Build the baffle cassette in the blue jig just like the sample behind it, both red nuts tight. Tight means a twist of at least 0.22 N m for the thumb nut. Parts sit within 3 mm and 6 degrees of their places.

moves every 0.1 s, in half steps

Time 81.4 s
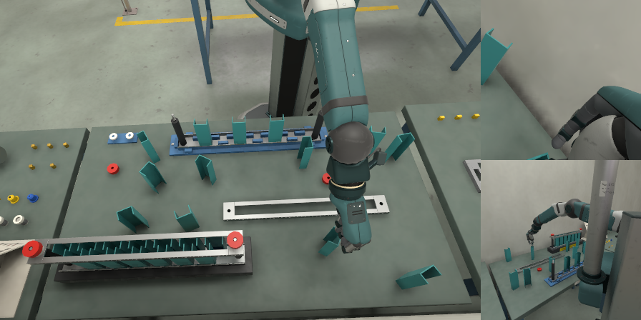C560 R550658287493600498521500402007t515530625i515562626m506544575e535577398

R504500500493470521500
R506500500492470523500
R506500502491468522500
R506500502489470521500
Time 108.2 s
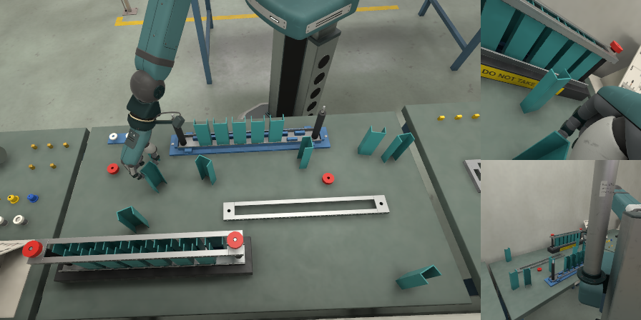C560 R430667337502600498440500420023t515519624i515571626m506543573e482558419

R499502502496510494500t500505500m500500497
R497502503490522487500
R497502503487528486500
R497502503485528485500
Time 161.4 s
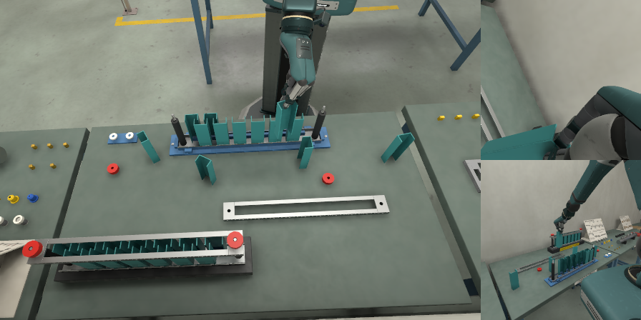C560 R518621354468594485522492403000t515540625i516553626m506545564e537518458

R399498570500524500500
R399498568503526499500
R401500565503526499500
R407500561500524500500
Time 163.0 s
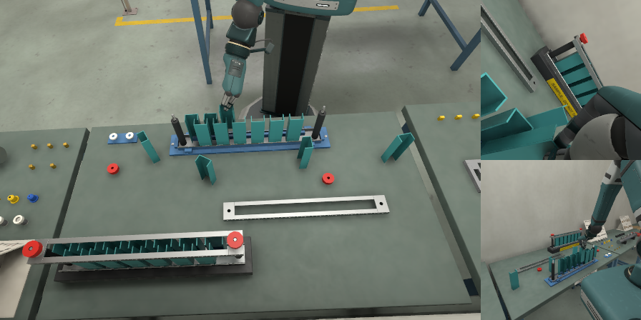C560 R484654379466594496491492401000t515540625i516553626m506545564e520528447

R500530500
hold
R502500501
hold
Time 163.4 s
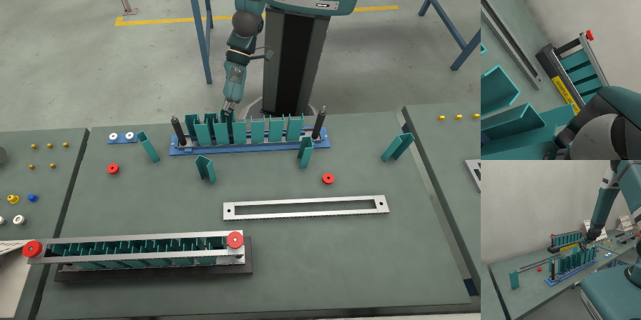C560 R484658379466594495491492401000t515540625i516553626m506545564e518530444

hold
R504500502501498503500
R506500502500496504500
R506502502
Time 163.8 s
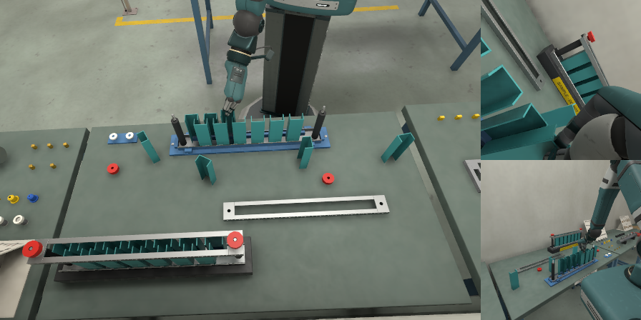C560 R485658379466594495492492401000t515540625i516553626m506545564e518530444

hold
R502510501
R500516500
R502520501
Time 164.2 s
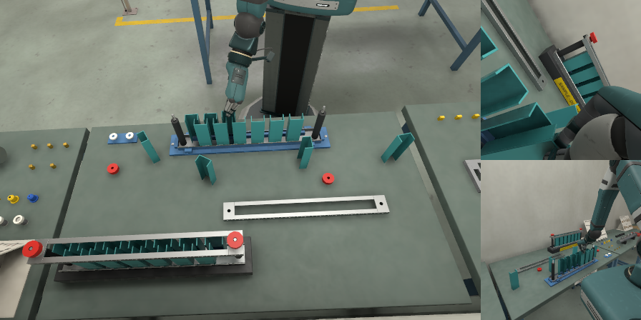C560 R485660379465593495493492401000t515540625i516553626m506545564e518532443

R504518502500500500500
R504514506
R501510509
R499506508
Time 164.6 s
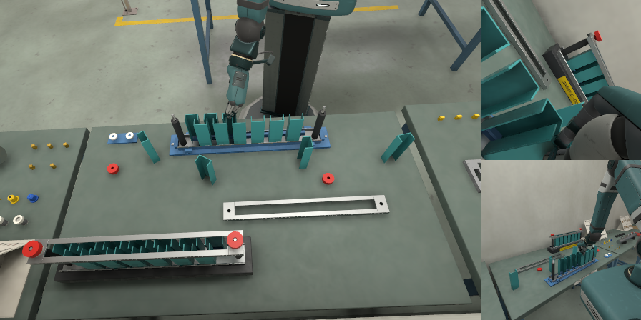C560 R486663380465593495493492401000t515540625i516553626m506545564e517533441

hold
hold
hold
R501500503t502506498i501497499
R500500504t501500500i500501500
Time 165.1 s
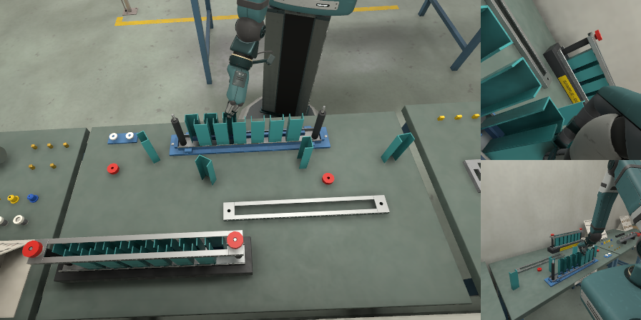C560 R486664381465593495493492401000t515540625i517553626m506545564e517533441

Rt500498500i500502500
Rt500496500i499507501
Rt500492499i498509499m500499503
Ri498512499m500499505
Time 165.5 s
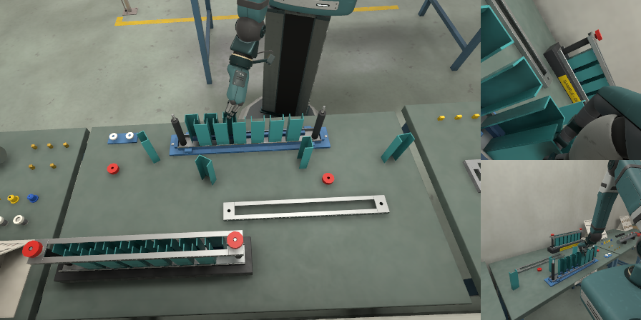C560 R486664381465593495493492401002t515534625i516557626m506544565e517533441

R500500500t500497499i499507499m500499507
Ri499503500
Ri500499500m500500505
R500492500t500499500i500501500m500500503
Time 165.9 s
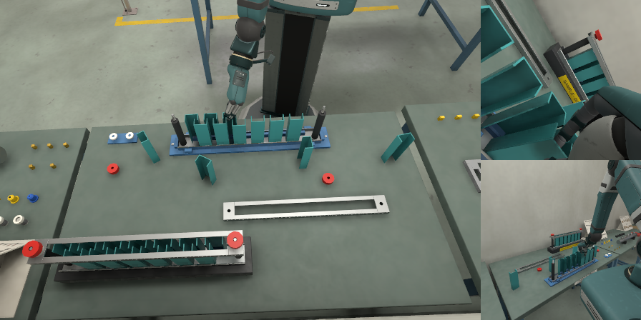C560 R486664381465593495493492401005t515532624i515561625m506544572e517533441

R500470500i500501500
R497450497m500500501
R491446481m500500501
R480456459501502498500
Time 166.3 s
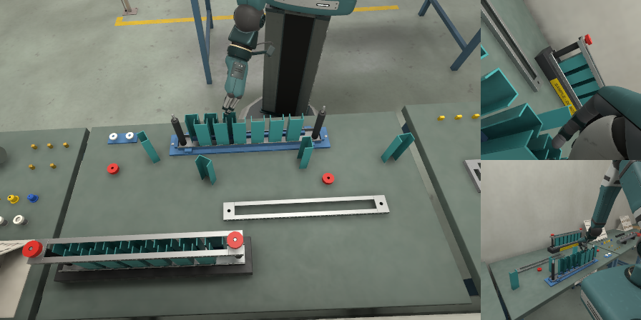C560 R484654379465593495493492401007t515531624i515563626m506544574e519528446

R467474430502502496500
R456488408500504496500
R452496397500504494500
R452500397500504496500
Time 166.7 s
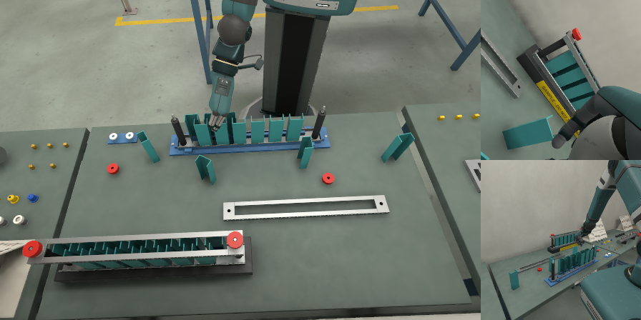C560 R476652360468595497490493401007t515531624i515563626m506544574e517533441

R456508403500504496500
R463518417
R476530444499502497500
R486534470498502499500
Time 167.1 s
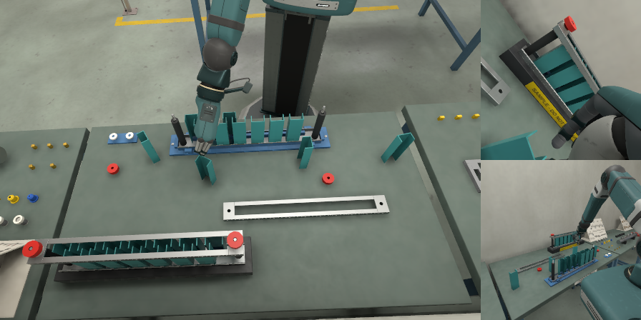C560 R469657345471596498488494401007t515531624i515563626m506544574e513544432

R496522490
hold
hold
hold
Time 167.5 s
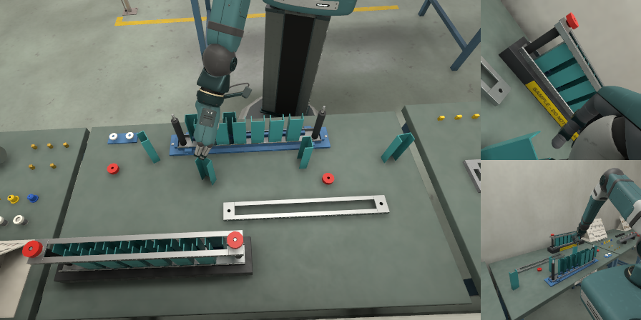C560 R469658345471596497488493401007t515531624i515563626m506544574e512546431

R500518500
R500536500
R500546500
R501540498t500504500i500495500
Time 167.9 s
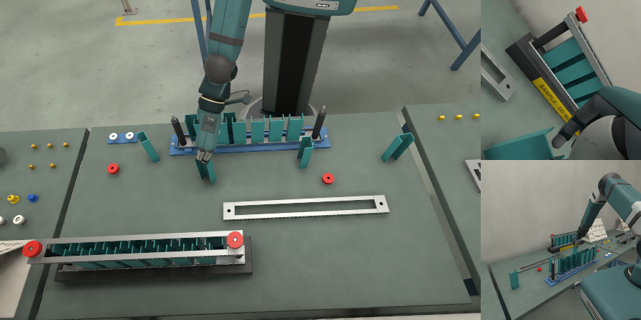C560 R469664345471596497488493401007t515531624i515563626m506544574e511550428

R503524499
R505510498t500504500i500494500
R505500498t500504500i501494500
R503498497500500500500t500504500i501494500
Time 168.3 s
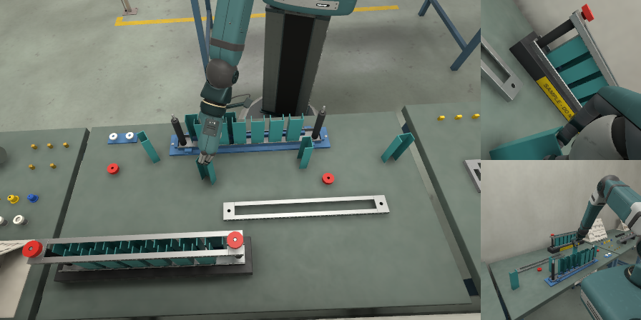C560 R470667344471596497488493401000t515536624i516556626m506544574e510552427

Rt500504500i501494499
Rt500504500
Rt500502499i500496499
Rt501503499i501496499m500500497
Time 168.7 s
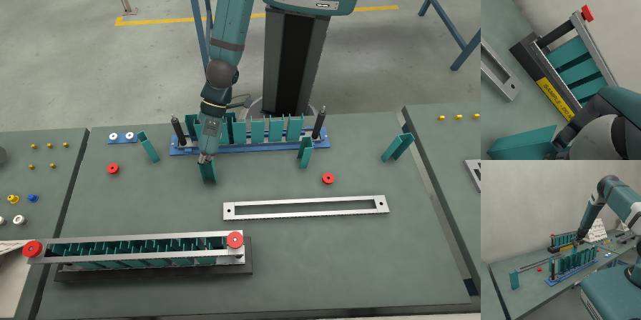C560 R470667344471596497488493401000t515538624i516553626m506544574e511552427

Rt501504499i501495499
R500496500t501505499m500500497
R500476500m500500497
R500450500
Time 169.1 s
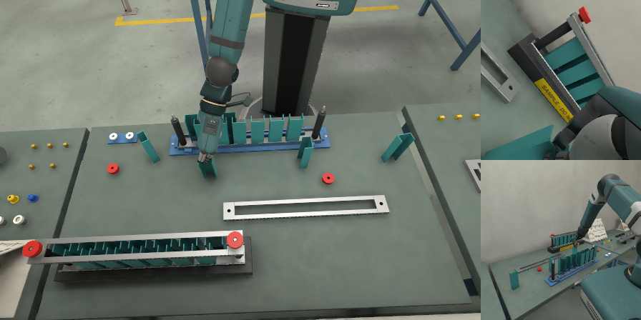C560 R470666344471596497488493401000t515538625i517552626m506544571e511551428

R500422500t501504499m500500498
R500402500
R501396503
R501400503
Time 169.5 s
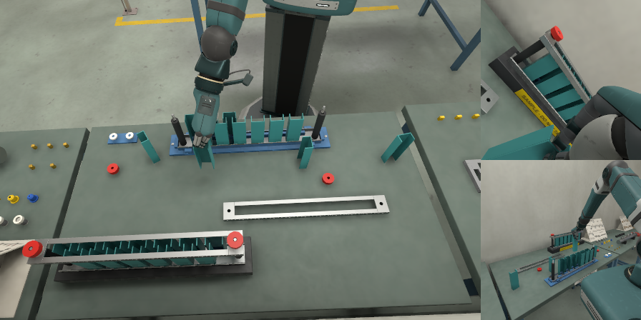C560 R470645344471596497488493401000t515538625i517551626m506544569e514540435

R500418500
R498440499
R498468499
hold
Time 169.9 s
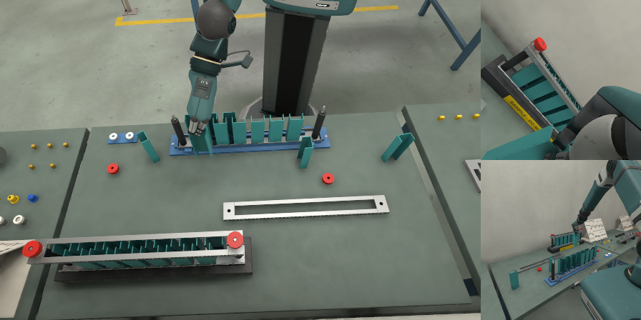C560 R470634344471596497488493401000t515538625i517551626m506544569e517534440

hold
R500500500
R500496500t501507498i500495499m500500499
R502480501t502508497i501494498m500500498
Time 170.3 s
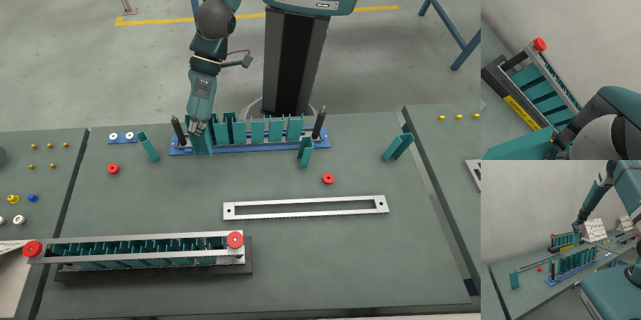C560 R470634344471596497488493401000t515538625i517552626m506544568e517534440

R505464504m500500497
R511466511t501508497i501492497m500500497
R516478520500498500500t501508498
R527492533m500501498
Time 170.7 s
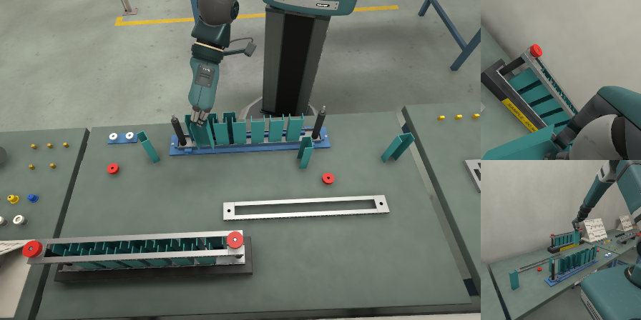C560 R472628347471596497489493401000t515539624i517551625m506544565e519531443

R539498547500498500500
R555498565500496500500
R568498576500496500500
R572500582501496498500
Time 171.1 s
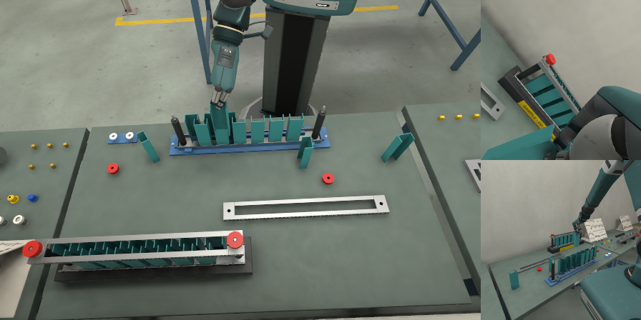C560 R484628361471596495491492401000t515539624i517552626m506545564e525523452

R572500582501494498500
R567500578501494498500
R558500568501494498500
R543504548
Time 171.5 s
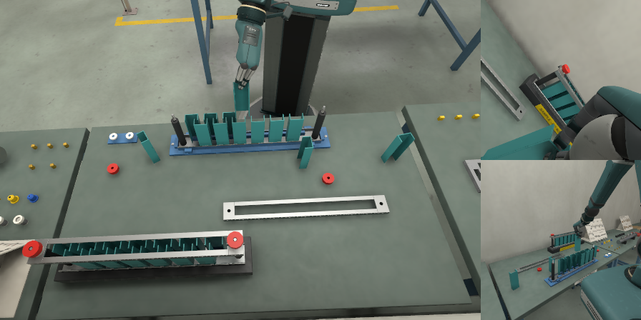C560 R497628376471596494495492400000t515539624i517552626m506545564e532516464

R529510530
R515526515503498499500
R507546505
R502568501
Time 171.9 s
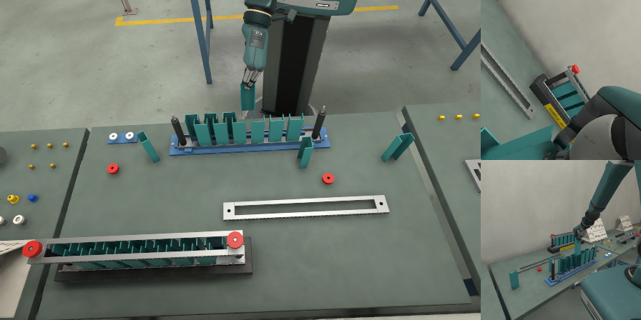C560 R499635379472596494496493400000t515539624i517552626m506545564e532517464

R500584500
R500590500
R500586500
R500572500
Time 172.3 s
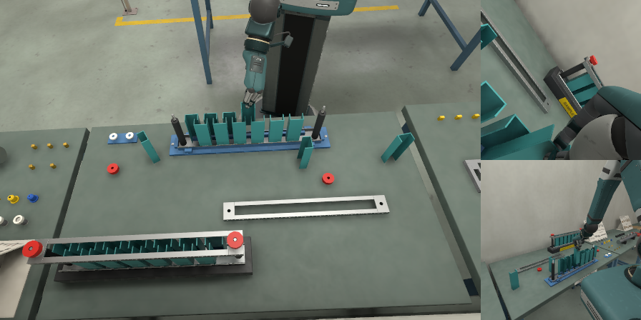C560 R499653379472596495496493400000t515539624i517552626m506545564e527524450

R500554500
R502528501
R502510501
hold
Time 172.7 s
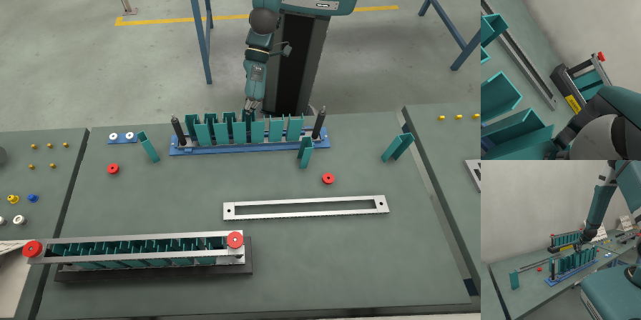C560 R499658379472596494496493400000t515539624i517552626m506545564e524528444

hold
R498500499
R498502499499502497500
R500508500
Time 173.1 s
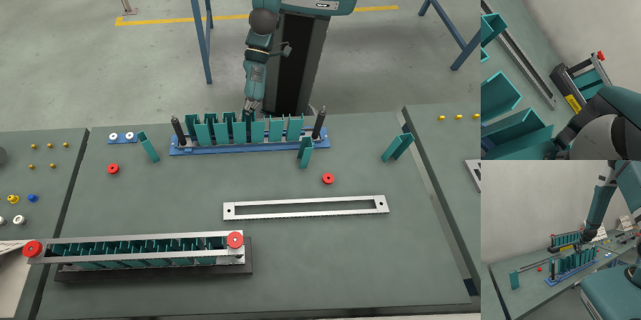C560 R499658379473596494495493400000t515539624i517552626m506545564e524528444

R500516500
R499520502
R500518504t502508497i501493498
R500514511500500500500
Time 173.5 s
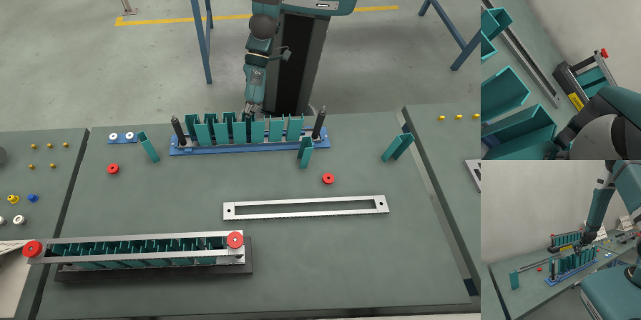C560 R499662379473596494495493400000t515539624i516552626m506545564e523531442

R500512515
R500508511
R500504504500500500500
hold
hold
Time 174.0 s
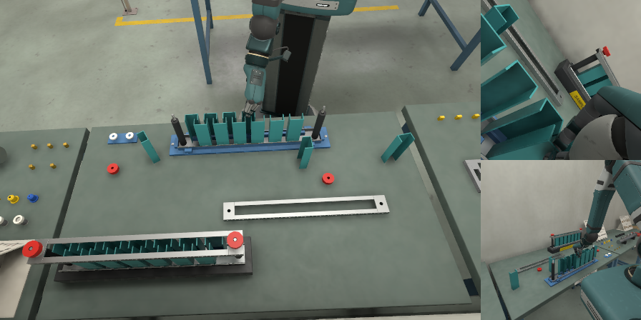C560 R499664381472596495495493400000t515539624i517551626m506545564e523531441

R500500504t501504499i500497499
R500500506t500499500i500501500
Rt500498500i500502500
Rt500496500i499507501
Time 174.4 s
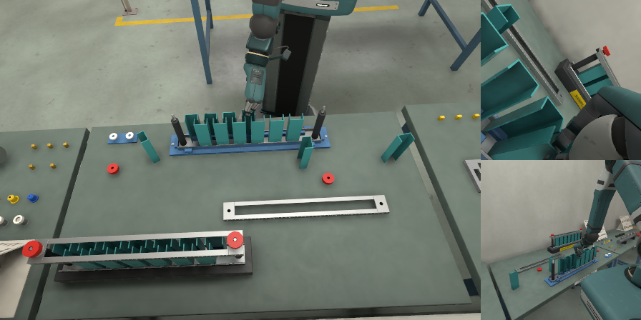C560 R499664382472596495495493400000t515536625i517551625m506545564e523531441

R500500500t501494500i499509500m500499503
Rt501494499i499512499m500499505
Rt500498500i499508499m500500506
R500496500t500499500i499506500
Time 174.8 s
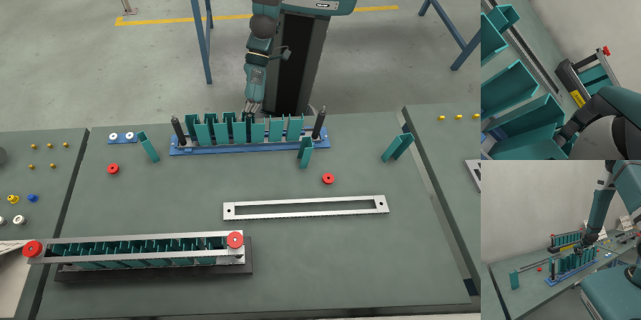C560 R499664382472596495495493400007t515531624i516561625m506544569e523531441

R500478500t500488500i499514500m500501503
R503460499t500479500i500521500m500500502
R512458492501498498500i500519500m500500502
R527468483502496496500m500500502
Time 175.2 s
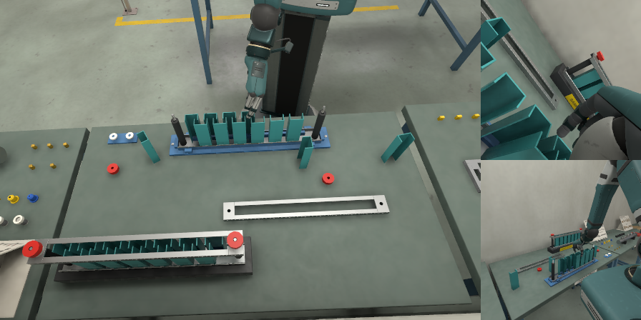C560 R500657381473596494495493400033t515514624i515580625m507544572e525527446

R550482465503492493500m500499503
R571492450502490490500
R587500443503490488500
R593500439505490487500
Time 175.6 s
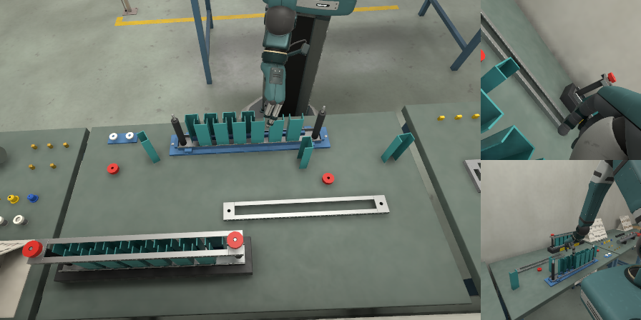C560 R516655371480598495502496400038t515510624i515583625m507543575e531527444

R594498438505490487500
R593498439505490489500
R592500441502492490500
R583504448504492491500
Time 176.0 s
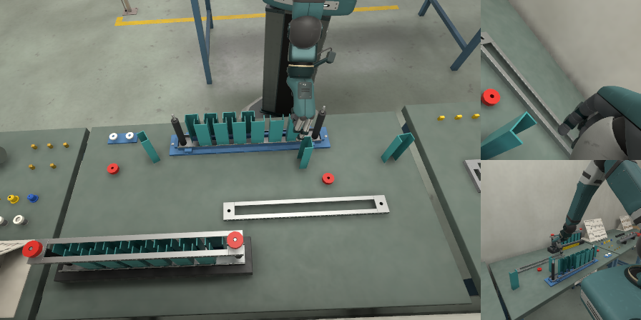C560 R532655360487599498507499400038t515510624i515583625m507543575e538530439

R562512461503496493500
R538518477
R519514491499498497500
hold
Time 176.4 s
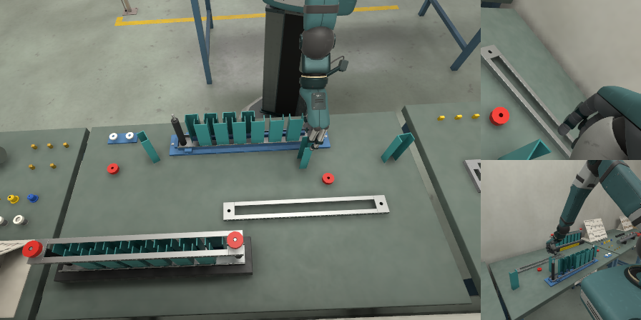C560 R541658355490600499510500400038t515510624i515583625m507543575e541533435

hold
hold
R500520500501502498500
R500538500
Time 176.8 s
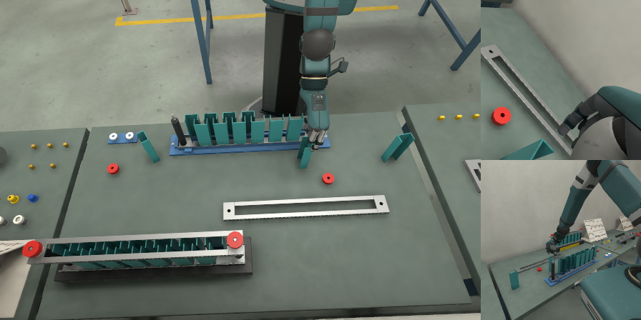C560 R541660355491600499509500400038t515510624i515583625m507543575e541534434

R500546500501502498500
R500540500
R500524500
hold
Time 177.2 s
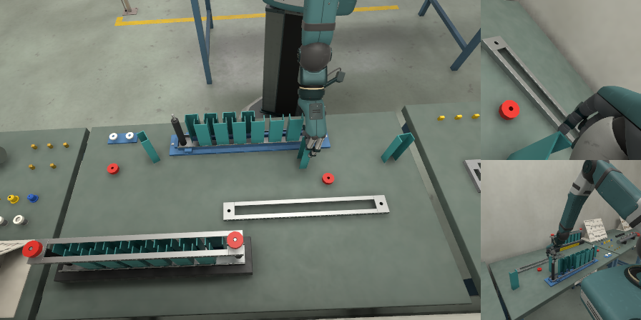C560 R541667355491600500508500400038t515510624i515583625m507543575e541539429

hold
Rt500506500i500495500
hold
Rt500506500i500495500
Rt500504500i500495500
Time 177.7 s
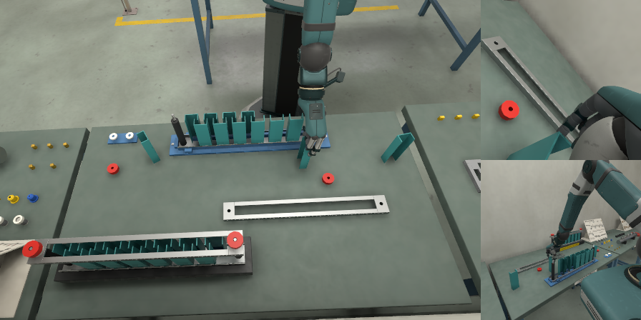C560 R541667355491600499508500400031t515515624i515579625m507543575e541539429

Rt500503500i500495500
Rt500503500i500495500
Rt500504500i500495500
Rt500504500i500495500
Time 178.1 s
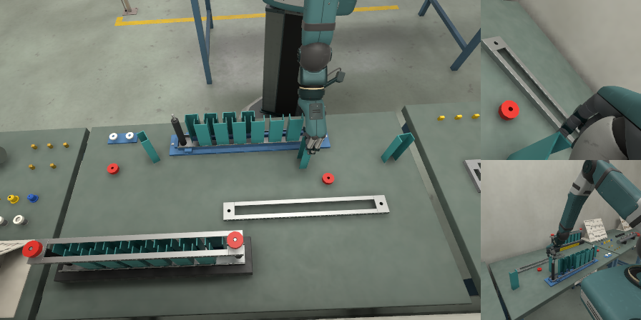C560 R541667355491600499508500400024t515519624i515573625m507543575e541539429

Rt500504500i500495500
Rt500501500i500497500m500500499
Rt500503499i500496499m500500497
R500502500t500505499i500494499
R500504500499498502500m500500497
R500502500499488508500m500500497
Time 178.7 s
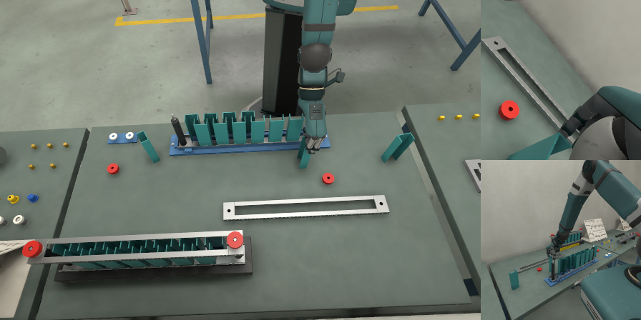C560 R541667354491600499509500400022t515520624i515571626m507543572e541539429

R501502503497478516500
R503504503496472520500
R506504502495472522500
R506504502495472522500
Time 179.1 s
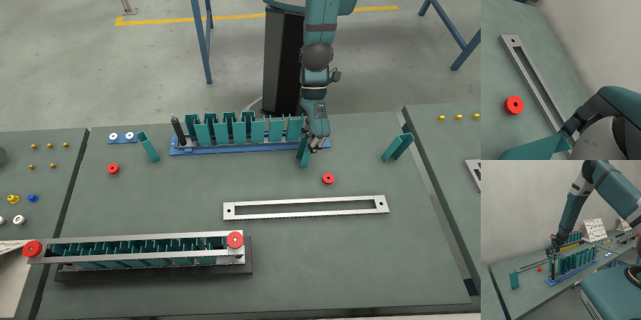C560 R541667355479597494526499404022t515520624i515571626m507543569e542539429

R504504502493472521500
R503504503491472522500
R503504503491472522500
R504504506489474521500
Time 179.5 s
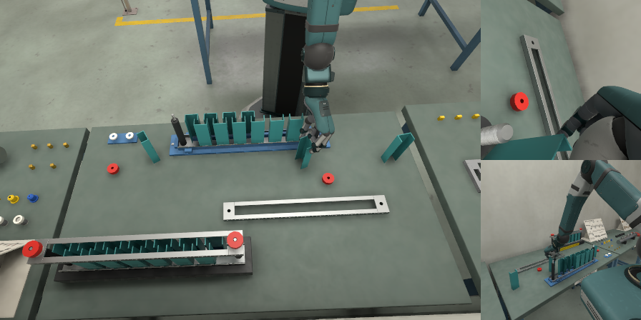C560 R541668355466592483545500411022t515520624i515571626m507543569e543540429

R503504503486474522500
R502504505486476522500
R503504503487478521500t500504500i501496500m500500499
R503502503490486513500t500501500i500499500
